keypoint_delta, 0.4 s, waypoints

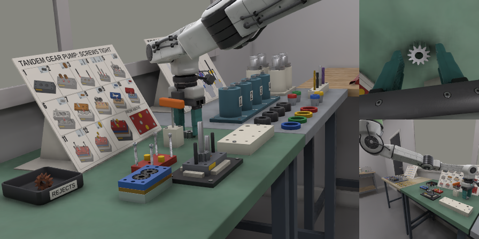R 6 306 1263, 0 100 -1, 74 -1 -67, 51. Base. Camera 1169, -1 21 98, 100 6 0

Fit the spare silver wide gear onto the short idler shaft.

R500506500529499473470500527 B500500500
